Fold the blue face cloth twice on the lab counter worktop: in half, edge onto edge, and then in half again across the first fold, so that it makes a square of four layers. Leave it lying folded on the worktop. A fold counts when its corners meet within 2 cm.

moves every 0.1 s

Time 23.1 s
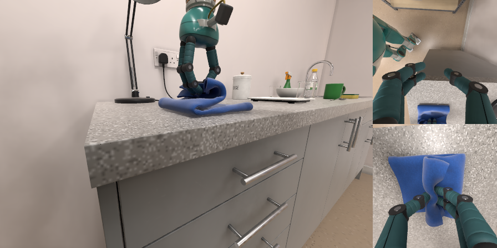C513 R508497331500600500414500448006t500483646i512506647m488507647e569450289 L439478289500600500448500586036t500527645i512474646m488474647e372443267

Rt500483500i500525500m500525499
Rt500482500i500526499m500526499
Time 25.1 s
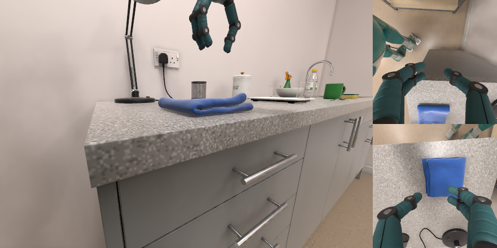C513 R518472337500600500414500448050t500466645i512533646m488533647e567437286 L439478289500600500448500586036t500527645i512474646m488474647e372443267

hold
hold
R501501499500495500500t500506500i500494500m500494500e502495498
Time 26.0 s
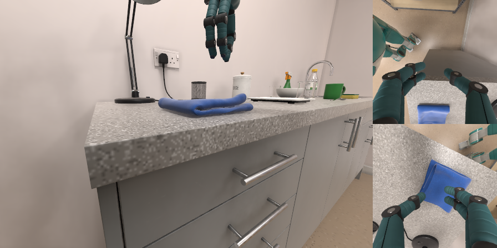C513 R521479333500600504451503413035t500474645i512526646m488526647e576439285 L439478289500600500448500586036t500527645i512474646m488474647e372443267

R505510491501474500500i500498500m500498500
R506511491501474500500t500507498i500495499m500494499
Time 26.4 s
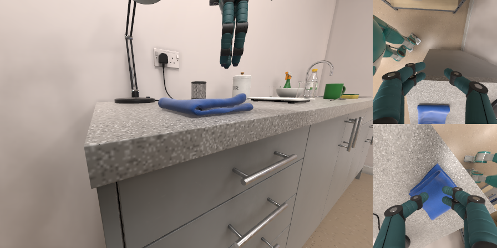C513 R524483329499600506489506401027t500478645i512522646m488522646e583442284 L439478289500600500448500586036t500527645i512474646m488474647e372443267

R506511492501475500500e514507497 L500500500
R506511492501474500500
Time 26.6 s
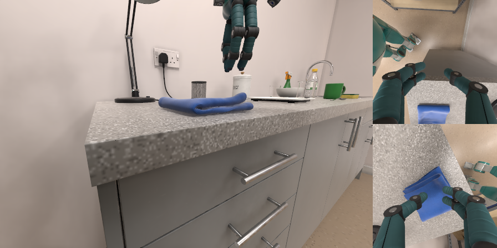C513 R523484329498600506508506401029t500476645i512523646m488522646e584443284 L437477292500600500449500586036t500527645i512474646m488474647e369442271

R505510492501474499500
R504509493502475499500
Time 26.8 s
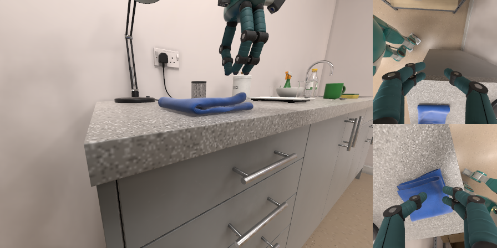C513 R526487326497600507524507403030t500476645i512523646m488522646e588446283 L439477289500600500448500586036t500527645i512474646m488474647e372443267

R503507495502477500500
R503505497501483500500
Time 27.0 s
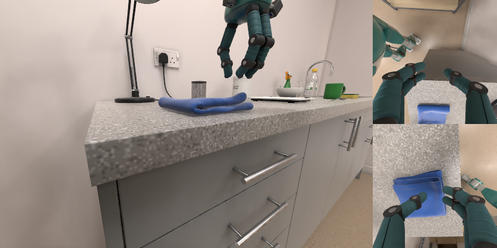C513 R525487327496600508540509409030t500476645i512523646m488522646e588446283 L437476292500600500449500586036t500527645i512474646m488474647e369441271

R502503498500489500500
hold
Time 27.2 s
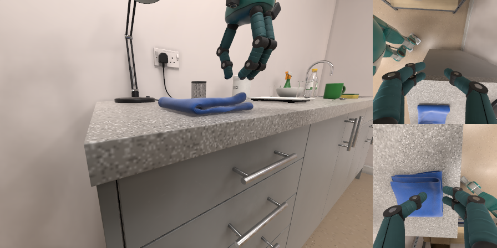C513 R527489324496600508549509413030t500476645i512523646m488522646e592448282 L439478289500600500448500586036t500527645i512474646m488474647e372443267

hold
R500509499500500500500
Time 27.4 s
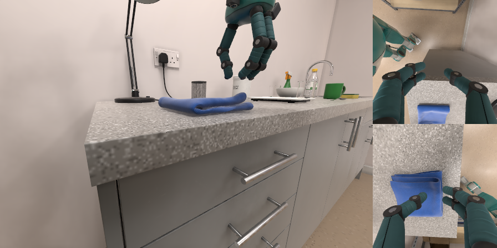C513 R527490324495600508549509414030t500476645i512523646m488522646e592449282 L439478289500600500448500586036t500527645i512474646m488474647e372443267

R500518499
R500523499501500500500e504508500
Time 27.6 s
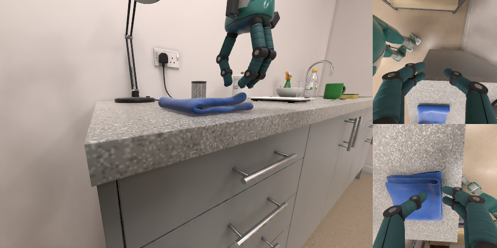C513 R527493324495600508550509414030t500476645i512523646m488522646e592451282 L439478289500600500448500586036t500527645i512474646m488474647e372443267

R499522499
R499517499501500501500
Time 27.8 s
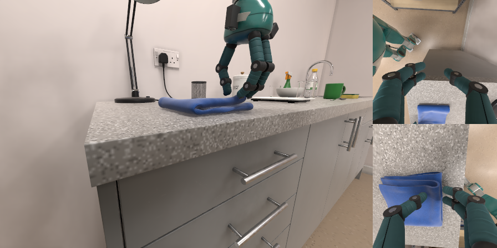C513 R527498324496600508550509414030t500476645i512523646m488522646e593452282 L439478289500600500448500586036t500527645i512474646m488474647e372443267

R499511500
hold
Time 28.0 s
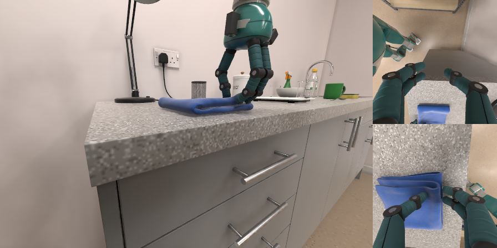C513 R527501324495599509550510414030t500476645i512523646m488522646e594454282 L439478289500600500448500586036t500527645i512474646m488474647e372443267

R500501500
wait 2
R500500501t500504500i500496500m500496500
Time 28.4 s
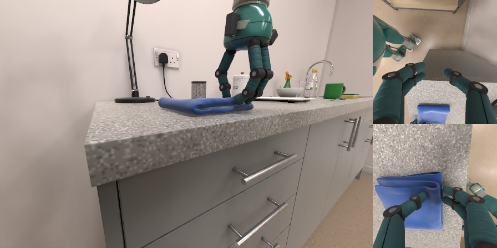C513 R527501324495599509550510414030t500476645i512523646m488522646e594454282 L439478289500600500448500586036t500527645i512474646m488474647e372443267

R499500502
R499500502i500496500m500495500
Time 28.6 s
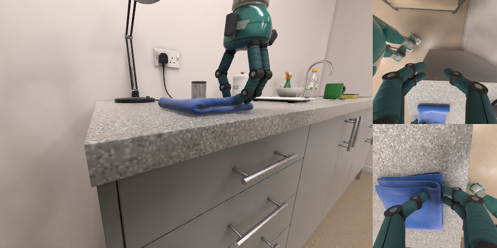C513 R527501324495599509550510414027t500477645i512522646m488521646e594454282 L439478289500600500448500586036t500527645i512474646m488474647e372443267

R499500502t500504500i500495500m500495500
R499500502t500504500m500496500
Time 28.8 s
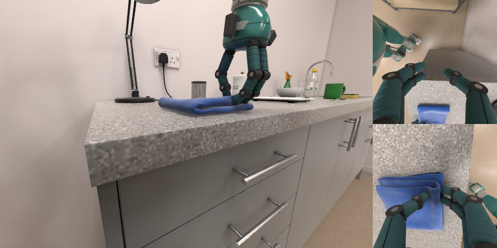C513 R526501324495599509550510414021t500480645i512519646m488518646e593454282 L439478289500600500448500586036t500527645i512474646m488474647e372443267

R498500502i500496500m500495500
R498500503t500504500i500495500m500495500
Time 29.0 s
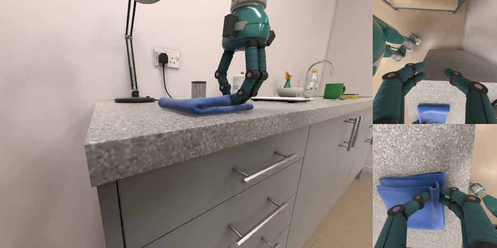C513 R526501325495599509550510414016t500483645i512516646m488515646e593454283 L439478289500600500448500586036t500527645i512474646m488474647e372443267

R499500503t500504500m500495500
R499500502t500504500i500495500m500495500
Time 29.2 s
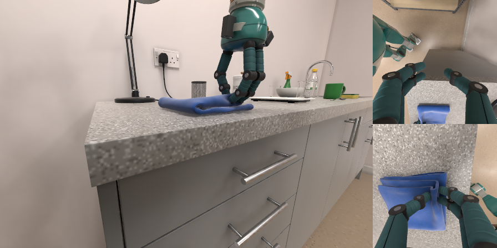C513 R526501326495599509550510414011t500485645i512514646m488512646e592454283 L439478289500600500448500586036t500527645i512474646m488474647e372443267

R499500502t500504500i500495500m500495500
Rt500504500i500495500m500495500
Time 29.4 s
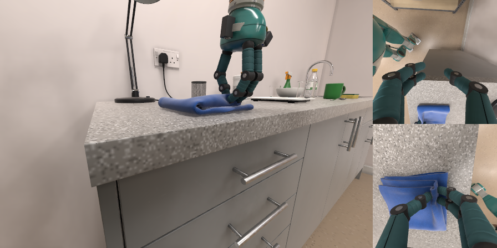C513 R525501326495599509550510414007t500487645i512511647m488510647e592454283 L439478289500600500448500586036t500527645i512474646m488474647e372443267

Rt500504500i500495500m500495500
Rt500505500i500495500m500495500
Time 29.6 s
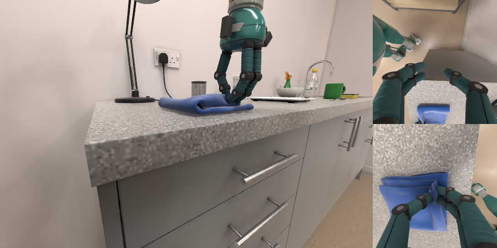C513 R525501326495599509550510414004t500488645i512510647m488508647e592454283 L439478289500600500448500586036t500527645i512474646m488474647e372443267

Rt500505500i500494500m500494500
Rt500501499i500493499m500493499
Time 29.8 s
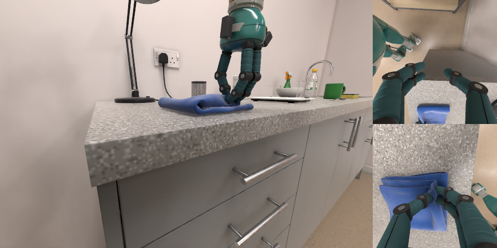C513 R525501326495599509550510414003t500488647i512508648m488507648e592454283 L439478289500600500448500586036t500527645i512474646m488474647e372443267

Rt500501499i500492499m500493499
Rt500507497i500495497m500494497
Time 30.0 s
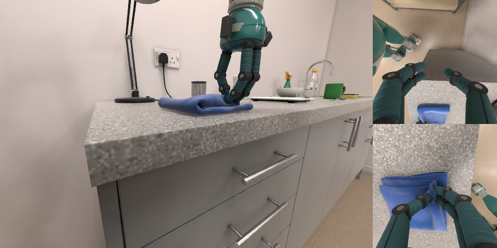C513 R525501326495599509550510414003t500486647i512506648m488505648e592454283 L439478289500600500448500586036t500527645i512474646m488474647e372443267

Rt500512496i500493496m500492496
Rt500516494i500491495m500490495
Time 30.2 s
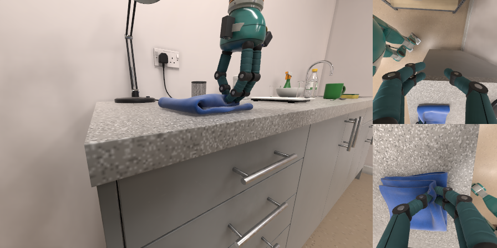C513 R525501326495599509550510414001t500488646i512507648m488505648e592454283 L439478289500600500448500586036t500527645i512474646m488474647e372443267

R501498500t500515494i500489495m500489495
R503496501
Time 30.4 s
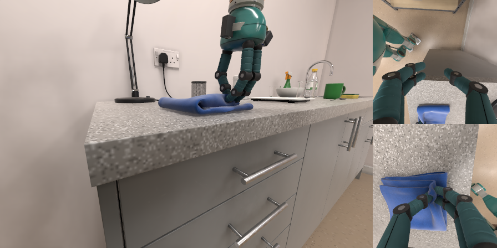C513 R526501326495599509550510414001t500488646i512507647m488505648e592454283 L439478289500600500448500586036t500527645i512474646m488474647e372443267

R505495501
R506497501
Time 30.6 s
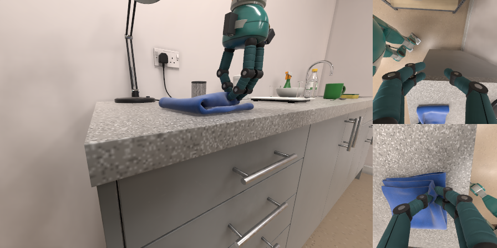C513 R527500326495599509550510414000t500488646i512507647m488505648e593454283 L439478289500600500448500586036t500527645i512474646m488474647e372443267

R504498501
hold
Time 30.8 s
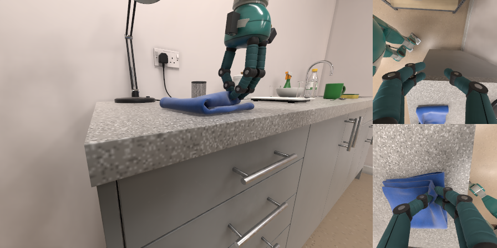C513 R528499327495599509550510414000t500488646i512507647m488505648e593454282 L439478289500600500448500586036t500527645i512474646m488474647e372443267

R500500500t500514494
hold
Lt500503500i500497500m500497500
L506501500501500499500t500511500i500489500m500489500
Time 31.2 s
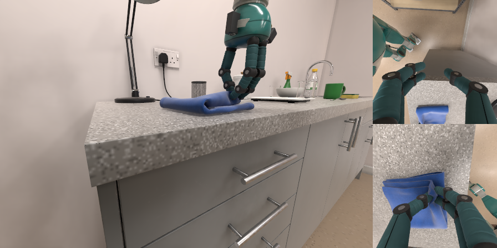C513 R528499327495599509550510414000t500488646i512507647m488505648e593454282 L439478289500600500448500586036t500527645i512474646m488474647e372443267

L513502500t500519500i500481500m500481500
L526503499502500497500t500525500i500475500m500475500
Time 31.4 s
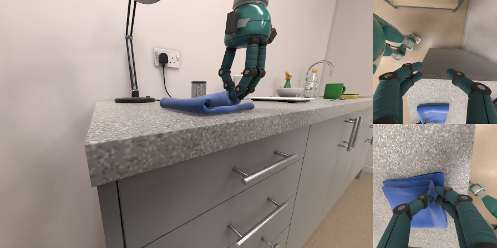C513 R526498329495599509549510413000t500488646i512507647m488505648e591453284 L440477292501600501449500586054t500536646i512465647m488465647e371441273

L540505499503500496500t500523500i500477500m500477500e518486527
L547506498503500496500e525482533
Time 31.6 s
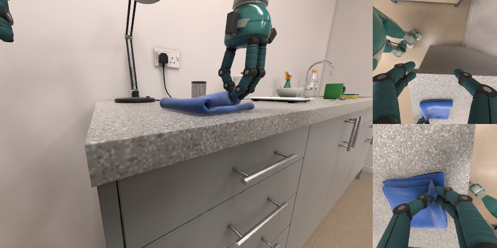C513 R526498329495599509549510413000t500488646i512507647m488505648e591453284 L446478292503600502449499586077t500548646i512453647m488454647e375438279

L548506498503500495500e529482532
L547507499503500495500
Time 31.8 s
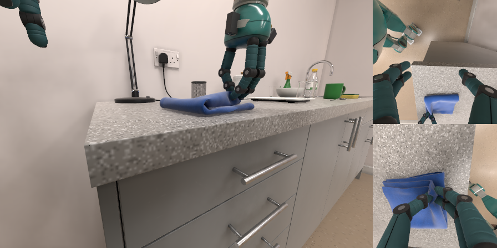C513 R528500327495599509550510414000t500488646i512507647m488505648e593454282 L458480289506600505448499586096t500557646i512444647m488444647e384435282

L547506499504500495500
L548506499504500495500m500499500
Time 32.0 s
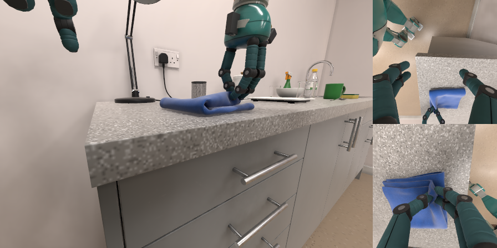C513 R526498329495599509549510413000t500488646i512507647m488505648e591453284 L469481291510599508449498586099t500559646i512443647m488443647e390430293

L548507499503500495500
L547508501503500495500e541489523
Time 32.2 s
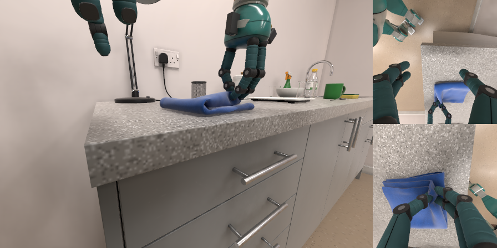C513 R528500327495599509550510414000t500488646i512507647m488505648e593454282 L482484289512599511448497585099t500559646i512443647m488442647e402429297

L546508502503500494500
L547508504504500494500
